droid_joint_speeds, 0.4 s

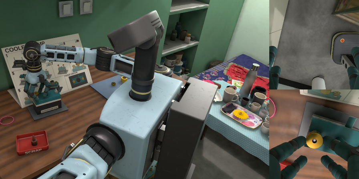R joints 85 16 -78 58 -100 97 -39, 589 -108 118, 0 -1 -100, -17 -99 1, 24, tips 19 -20 131, 19 20 131, -19 19 131, -19 -20 131. L joints 31 119 -26 112 -64 87 -83, 337 472 221, 0 0 -100, 0 -100 0, 112, tips 19 66 131, 19 -66 131, -19 -66 131, -19 66 131. Torso joints 636. Base. Camera -160 576 811, 32 -78 -55, -89 -44 11

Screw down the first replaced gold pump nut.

[0.00, 0.00, 0.00, 0.00, 0.00, 0.00, 0.00, 0.78, 0.000, -0.004, 0.000, 0.000, 0.008, 0.000, 0.000, -0.013, 0.000, 0.000, 0.010, 0.000, 0.00, 0.00, 0.00, 0.00, 0.00, 0.00, 0.00, 0.00, 0.000, 0.000, 0.000, 0.000, 0.000, 0.000, 0.000, 0.000, 0.000, 0.000, 0.000, 0.000, 0.000, 0.000, 0.000, 0.000]
